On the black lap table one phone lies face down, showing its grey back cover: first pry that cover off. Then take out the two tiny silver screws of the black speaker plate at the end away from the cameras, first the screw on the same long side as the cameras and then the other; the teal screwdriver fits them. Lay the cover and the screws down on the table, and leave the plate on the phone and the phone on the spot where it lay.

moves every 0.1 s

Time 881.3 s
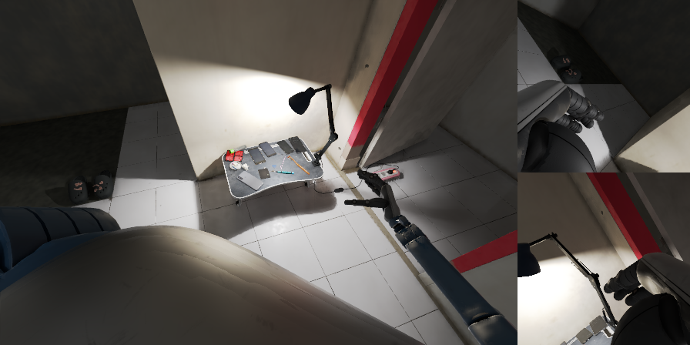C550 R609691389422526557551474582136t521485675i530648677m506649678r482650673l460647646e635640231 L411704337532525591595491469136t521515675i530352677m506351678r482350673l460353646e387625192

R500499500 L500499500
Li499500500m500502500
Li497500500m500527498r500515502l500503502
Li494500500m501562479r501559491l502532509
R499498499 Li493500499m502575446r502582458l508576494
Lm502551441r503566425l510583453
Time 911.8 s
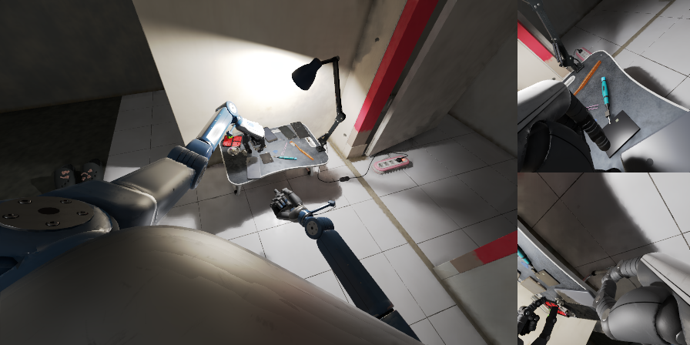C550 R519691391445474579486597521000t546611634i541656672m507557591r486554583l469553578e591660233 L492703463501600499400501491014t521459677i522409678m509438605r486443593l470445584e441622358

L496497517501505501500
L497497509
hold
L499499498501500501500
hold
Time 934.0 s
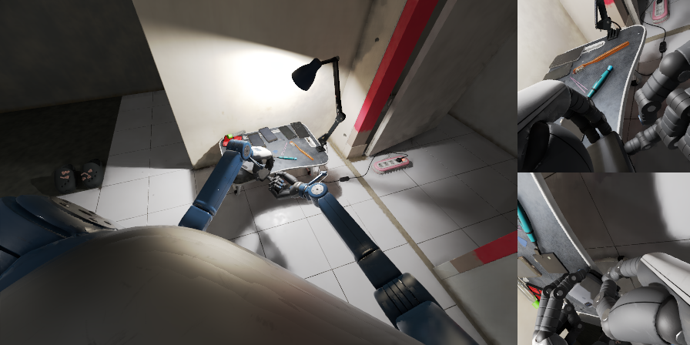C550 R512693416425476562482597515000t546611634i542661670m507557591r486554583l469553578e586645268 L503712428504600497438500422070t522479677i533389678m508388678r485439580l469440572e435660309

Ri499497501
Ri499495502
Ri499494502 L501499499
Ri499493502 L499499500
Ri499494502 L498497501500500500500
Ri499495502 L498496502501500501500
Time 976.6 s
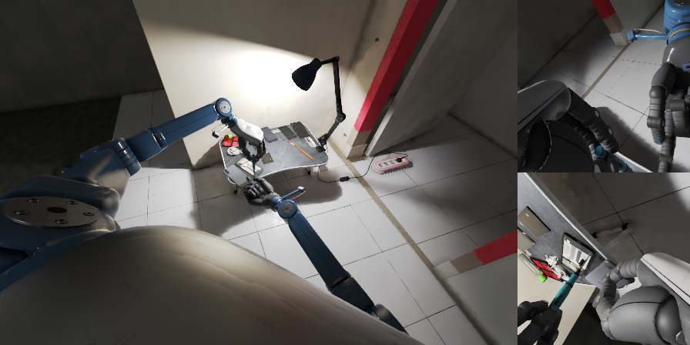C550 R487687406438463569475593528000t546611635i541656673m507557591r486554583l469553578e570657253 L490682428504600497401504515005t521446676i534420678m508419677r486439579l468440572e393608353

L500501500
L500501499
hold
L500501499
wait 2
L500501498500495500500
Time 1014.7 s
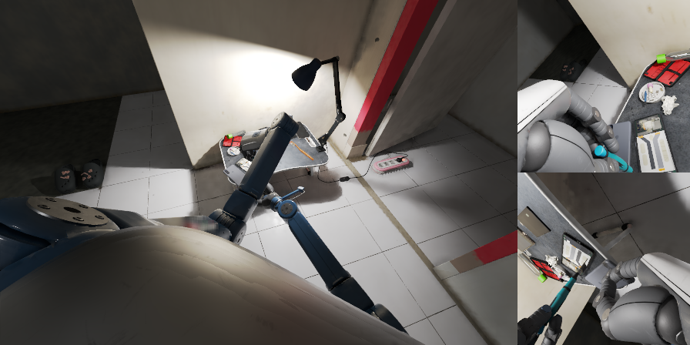C550 R488683406439463570475593528000t546611635i541656673m507557591r486554583l469553578e570653253 L493676427495600504590506456004t522445677i534420678m509419677r486439579l468440572e468649318

L497498497500554499500
L497498497501555499500e424513482
L497498497501553498500
L497498497501552498500
L496497499501549497500
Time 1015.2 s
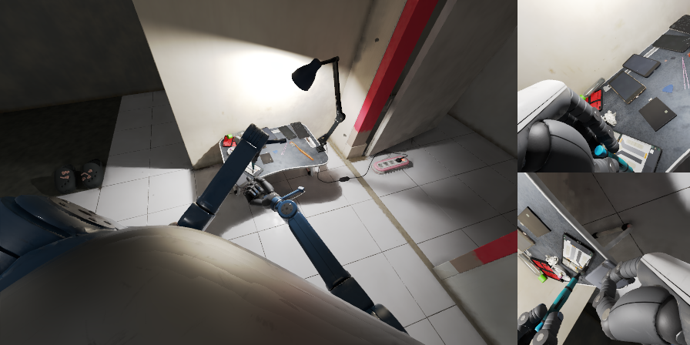C549 R492684408437463568475593528000t546611635i541656673m507557591r486554583l469553578e579654258 L496678429498600504516504401004t522445677i534420678m509419677r486439579l468440572e437656312

L496497500500545497500
L497497500500543497500
L497497501500542497500
L497497501500541497500
L498497502499540497500
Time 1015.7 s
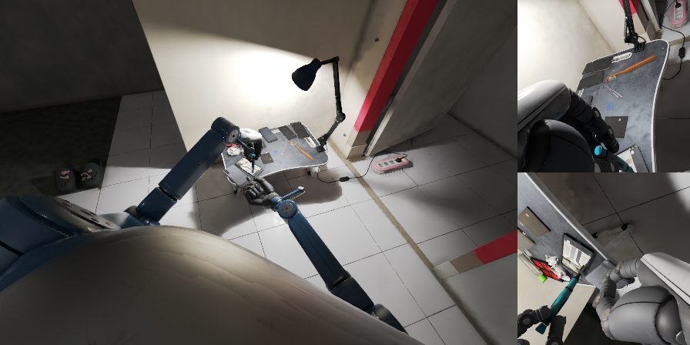C549 R492684408437463568475593527000t546611635i541656673m507557591r486554583l469553578e579654258 L495678429501600503439502421004t522445677i534420678m509419677r486439579l468440572e409643321

L498497503499539497500
L498497503499539497500
L499497503499539497500e499473534
L499497503499539498500e508472537
L499497504499540498500
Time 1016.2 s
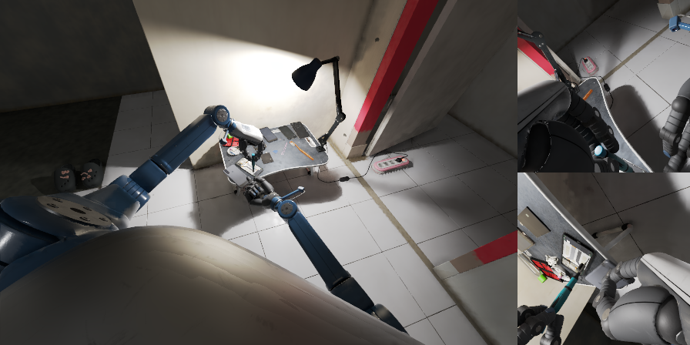C550 R487687406438463569475593528000t546611635i541656673m507557591r486554583l469553578e570657253 L490681427502600500401502486004t522445677i534420678m509419677r486439579l468440572e397630338

L500496503499542499500
L501497503499544499500
L503497503498546500500
L503496503498548501500
L504496502499543502500
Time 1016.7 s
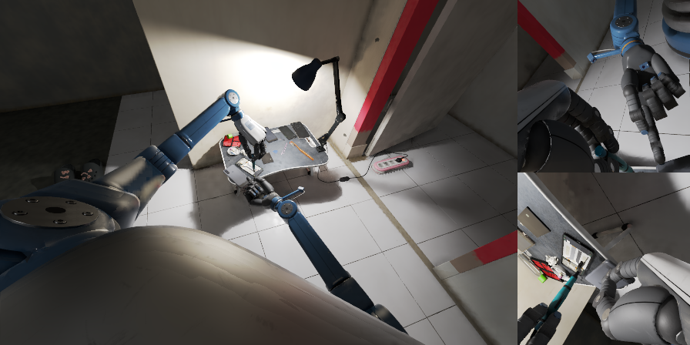C550 R486689405437462568475593528000t546611635i541656673m507557591r486554583l469553578e571659254 L489682428503600496422505563004t522445677i534420678m509419677r486439579l468440572e419619356

L503497501500533502500
L501499500499520502500
L501501500499508502500
hold
L500499499500500501500
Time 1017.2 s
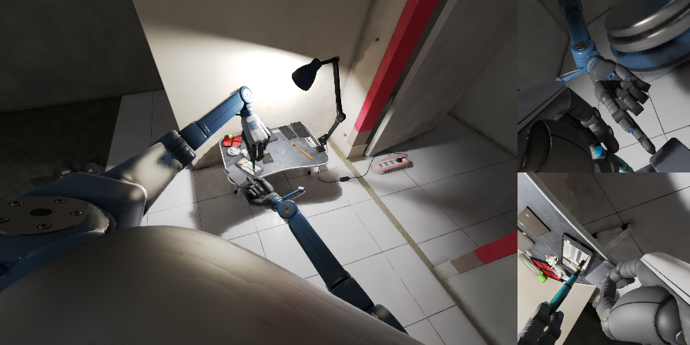C550 R486689405437463568475593528000t546611635i541656673m507557591r486554583l469553578e571659254 L489683429500600495447505585004t522445677i534420678m509419677r486439579l468440572e431613363

R500498499
L500498499
hold
L501498499
L502498498
hold
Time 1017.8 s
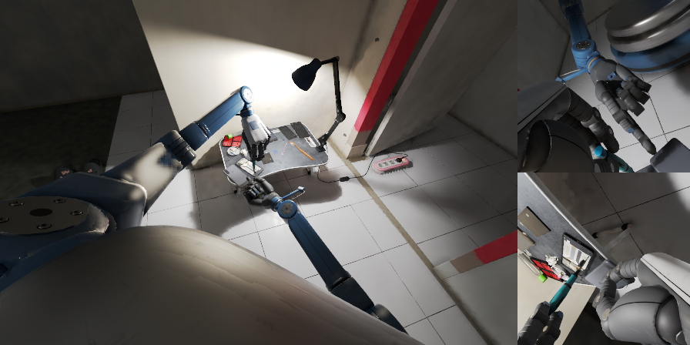C550 R486689405437463568475593528000t546611635i541656673m507557591r486554583l469553578e571659254 L490683428500600495447505584004t522445677i534420678m509419677r486439579l468440572e431613363

L501499498
L501499499
L501500499
L500500499
L500500499
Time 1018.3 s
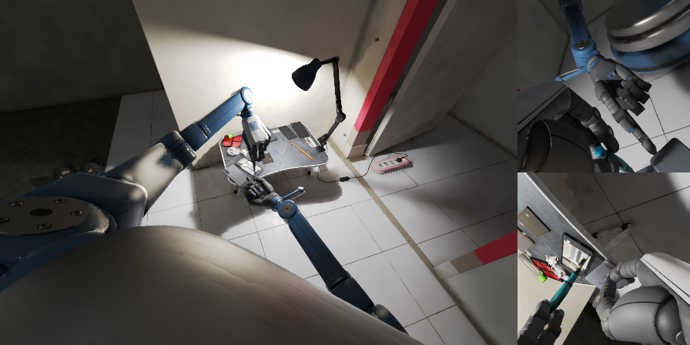C550 R486689405437463568475593528000t546611635i541656673m507557591r486554583l469553578e571659254 L490684428500600495447505585004t522445677i534420678m509419677r486439579l468440572e431613362

L500500499
L500500499
hold
hold
L500500499500495500500
L499500499500488500500
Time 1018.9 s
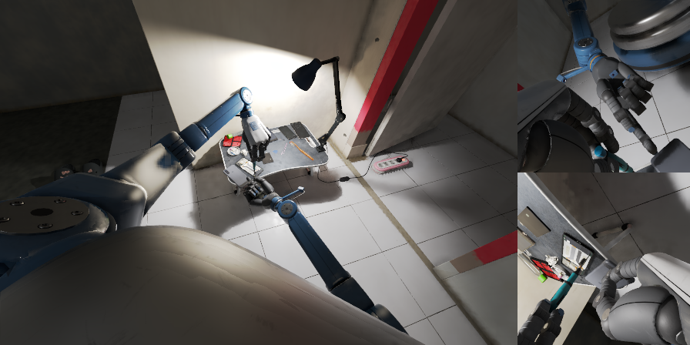C550 R486689405437463568475593528000t546611635i541656673m507557591r486554583l469553578e571659254 L490684428500600494442505582004t522445677i534420678m509419677r486439579l468440572e431614362

L498501498500481500500
L498501498500476500500
L497501498501473499500
L498501498501472499500
L497501497500472499500
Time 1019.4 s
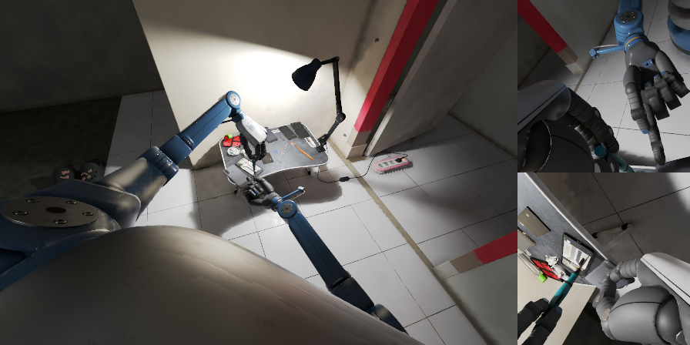C550 R486688405437463568475593528000t546611635i541656673m507557591r486554583l469553578e571659254 L489684428502600496412504547004t522445677i534420678m509419677r486439579l468440572e417622354

L498501497500473499500
L498501497501473499500e470514477
L499501497501473499500
L499501497501473499500
L499501497501473499500
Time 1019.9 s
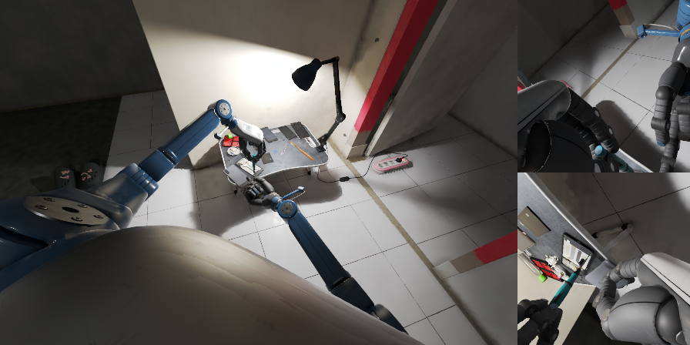C550 R487687406438463569475593528000t546611635i541656673m507557591r486554583l469553578e570657253 L491683428503600497400503501004t522445677i534420678m509419677r486439579l468440572e402627344

L499501497501473499500
L499501497501473499500
L499501497501473499500
L500501496501473499500
L500501496501473500500
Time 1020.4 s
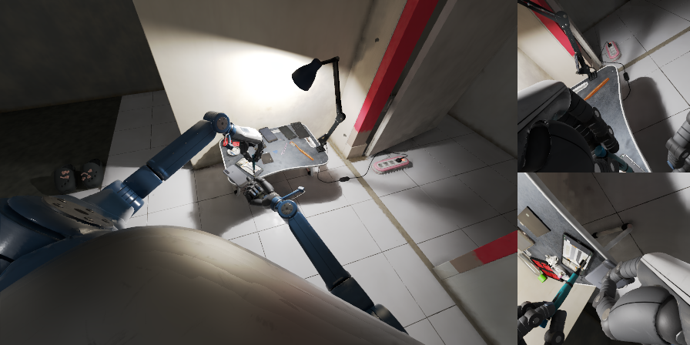C550 R488683406439463569475593528000t546611635i541656673m507557591r486554583l469553578e570653253 L491678428505600500412504452004t522445677i534420678m509419677r486439579l468440572e393628333

L501501497500473500500
L501501497500473501500
L501501497501473501500
L502501497501473501500
L501501498501473501500
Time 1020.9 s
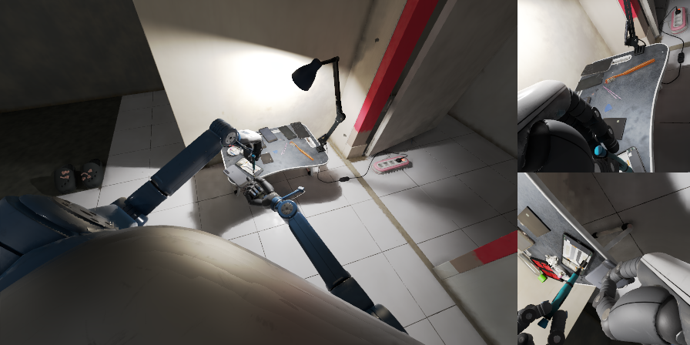C549 R488683406439463569475593528000t546611635i541656673m507557591r486554583l469553578e570653253 L491678427505600502447504416004t522445677i534420678m509419677r486439579l468440572e396637324

L501501498501473501500
L501501498500473501500
L501501498500473502500
L502500498500473502500
L503500498500473502500
